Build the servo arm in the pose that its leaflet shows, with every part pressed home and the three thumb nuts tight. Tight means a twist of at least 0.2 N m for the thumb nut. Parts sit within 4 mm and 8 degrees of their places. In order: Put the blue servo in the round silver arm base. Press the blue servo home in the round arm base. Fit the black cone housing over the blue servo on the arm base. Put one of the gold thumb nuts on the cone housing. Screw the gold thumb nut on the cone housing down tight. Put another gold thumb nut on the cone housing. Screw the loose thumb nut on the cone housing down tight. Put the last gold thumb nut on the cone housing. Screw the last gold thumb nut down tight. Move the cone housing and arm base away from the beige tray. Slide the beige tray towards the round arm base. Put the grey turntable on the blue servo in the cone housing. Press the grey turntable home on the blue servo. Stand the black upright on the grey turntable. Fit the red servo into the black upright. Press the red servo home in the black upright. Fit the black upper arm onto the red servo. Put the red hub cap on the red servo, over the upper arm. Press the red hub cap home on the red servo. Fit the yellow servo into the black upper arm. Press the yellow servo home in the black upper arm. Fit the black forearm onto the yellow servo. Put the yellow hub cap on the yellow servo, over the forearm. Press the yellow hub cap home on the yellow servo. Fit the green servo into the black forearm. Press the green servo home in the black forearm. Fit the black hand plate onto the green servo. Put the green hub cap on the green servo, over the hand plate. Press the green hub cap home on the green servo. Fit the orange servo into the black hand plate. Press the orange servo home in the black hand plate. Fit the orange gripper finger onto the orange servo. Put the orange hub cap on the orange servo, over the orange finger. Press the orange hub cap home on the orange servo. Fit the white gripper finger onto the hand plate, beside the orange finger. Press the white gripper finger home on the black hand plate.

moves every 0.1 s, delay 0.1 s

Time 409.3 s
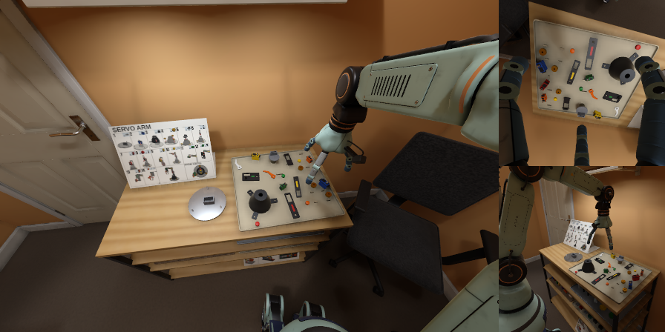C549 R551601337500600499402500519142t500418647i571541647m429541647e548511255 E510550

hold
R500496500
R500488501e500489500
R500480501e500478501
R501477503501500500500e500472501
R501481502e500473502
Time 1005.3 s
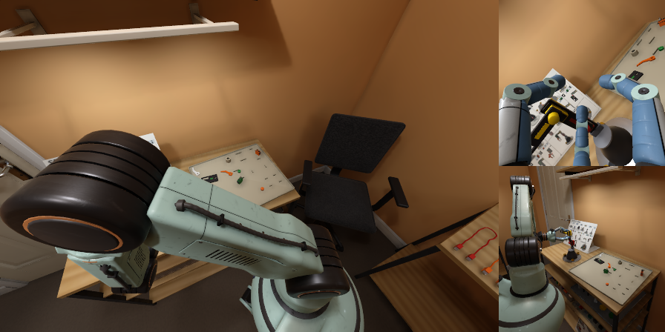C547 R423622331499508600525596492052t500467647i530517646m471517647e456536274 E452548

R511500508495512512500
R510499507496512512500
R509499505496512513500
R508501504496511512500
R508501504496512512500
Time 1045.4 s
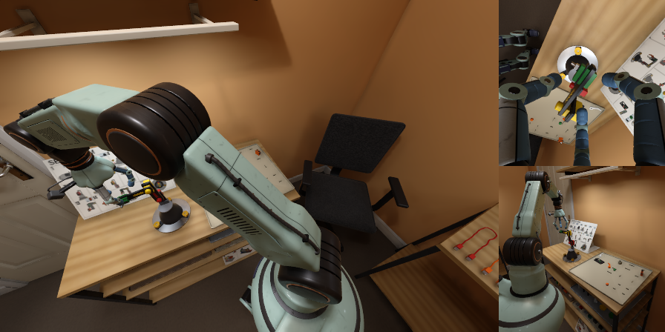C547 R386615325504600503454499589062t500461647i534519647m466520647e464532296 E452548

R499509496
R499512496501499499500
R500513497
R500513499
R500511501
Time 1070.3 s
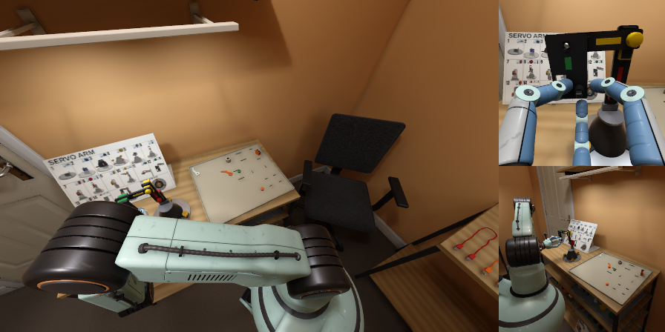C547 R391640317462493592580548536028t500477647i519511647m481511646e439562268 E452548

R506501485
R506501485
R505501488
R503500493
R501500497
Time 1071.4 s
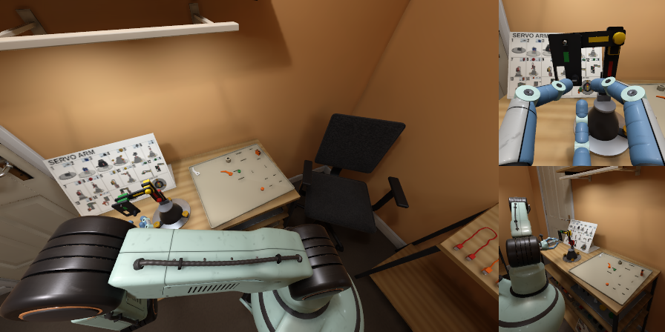C547 R397640310462493592580548536028t500477647i519511647m481511646e440560262 E452548

R541495511500502500500
R542496514499505501500
R539499519497509502500
R533502523496512503500
R528505527495515504500
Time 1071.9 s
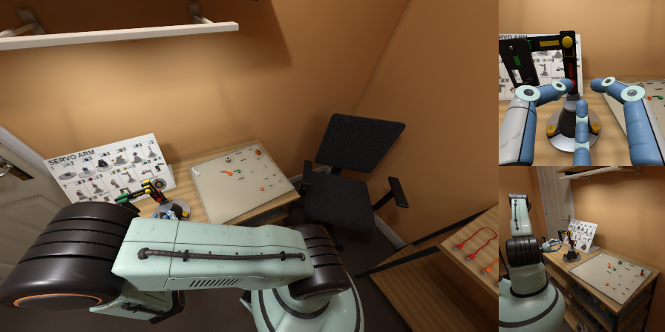C547 R418638317468495594581550531028t500477647i519511647m481511646e442555265 E452548

R525506528495517504500
R524507527495518504500
R525507525495517504500
R525507523494517505500
R526507520494517506500
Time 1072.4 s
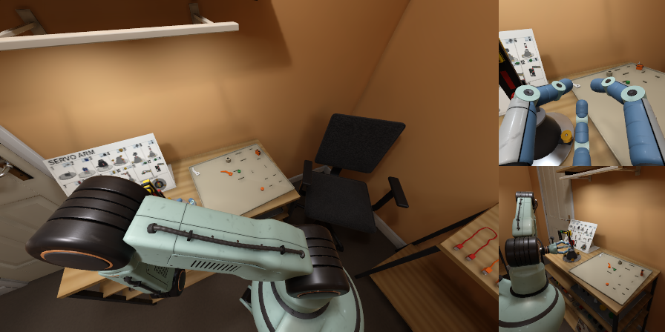C547 R434642331497502600582558501028t500477647i519511647m481511646e443554275 E452548

R526507518495517506500
R526507517496517506500
R525508516496516506500
R525508515495516506500
R524507512496516507500
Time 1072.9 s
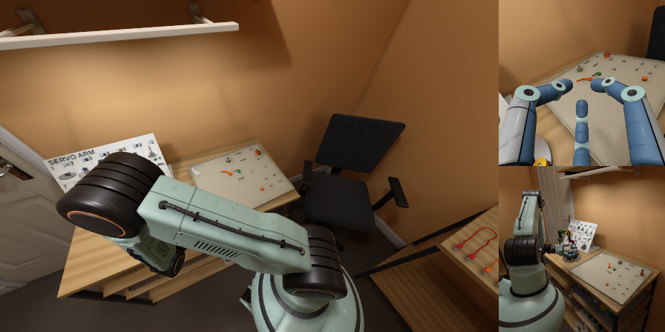C547 R449646341527513595570565471028t500477647i519511647m481511646e445553285 E452548

R523508509497516507500
R523508508496516507500
R522508507496516507500
R521508506497516508500
R521508506498516508500
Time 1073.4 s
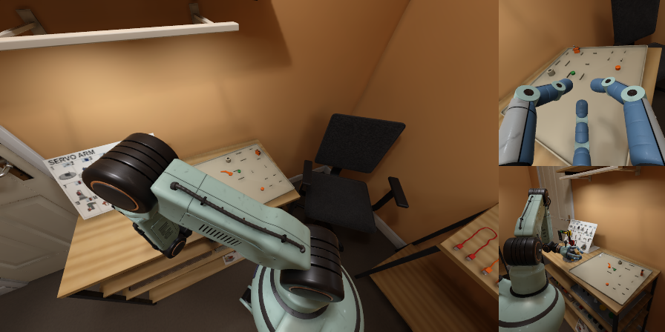C547 R463651346552524582549571449028t500477647i519511647m481511646e448551294 E452548

R520508505498516508500
R518509503498516509500
R516509502498516509500
R516508502498516509500
R515508501499516509500
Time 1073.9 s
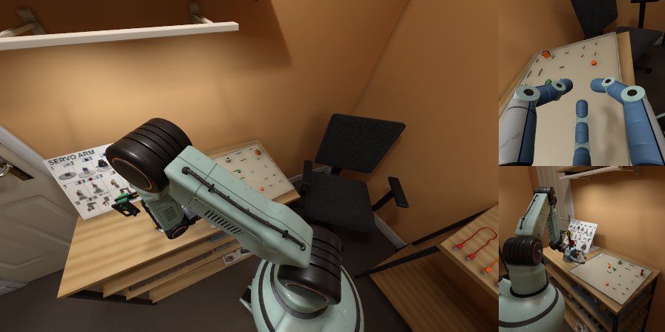C547 R474656347569536563519574436028t500477647i519511647m481511646e452549303 E452548

R514508501499516509500
R512508501499516508500
R511508501500515509500
R509508501501515509500
R508507501501516509500
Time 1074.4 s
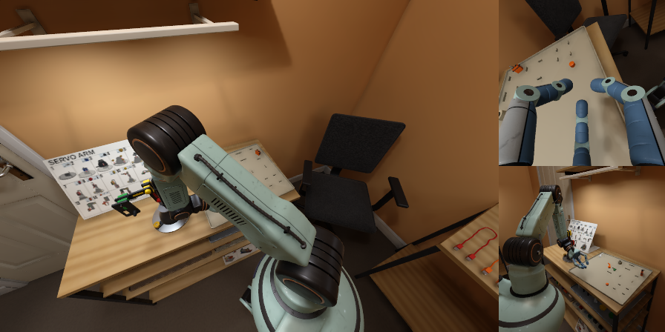C547 R481661347577549540487574434028t500477647i519511647m481511646e457547310 E452548

R507507501501516509500
R507507501501515509500
R506507502501515509500
R504506503502515509500
R502506503502515509500
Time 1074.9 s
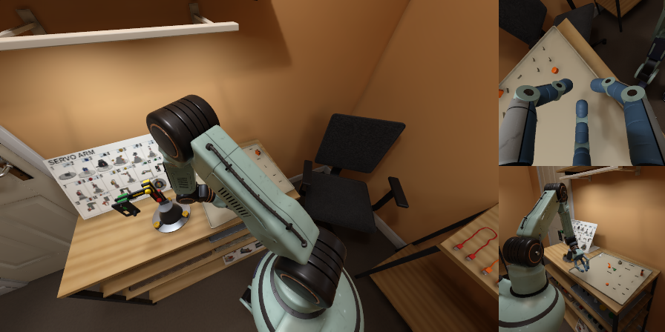C547 R485666347576562519456571445028t500477647i519511647m481511646e463546317 E452548

R501506504502515509500
R501506505503516509500
R501505505503516509500
R501505506503515510500
R500504507503515509500
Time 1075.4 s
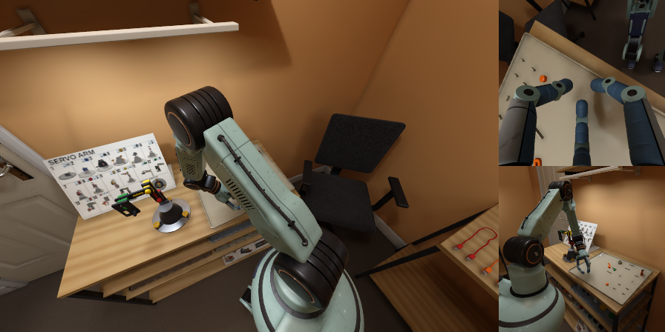C547 R486669348568573501431564465028t500477647i519511647m481511646e470544323 E452548

R499503508504516509500
R498503510504515509500
R499502511504515508500
R498502511505515508500
R498502512505515509500
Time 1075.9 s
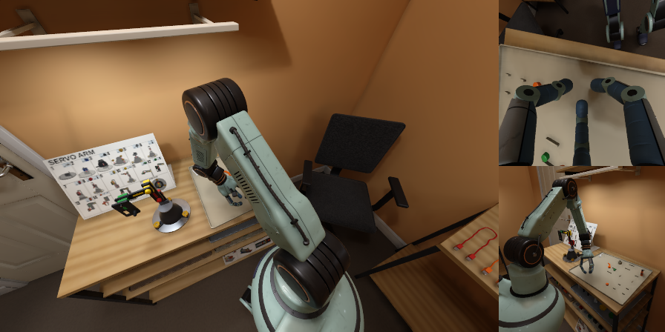C547 R485671353554584489416553492028t500477647i519511647m481511646e477542328 E452548

R499501513505515508500
R499500516505515508500
R499499517505515508500
R500498518505515508500
R500498519506515508500
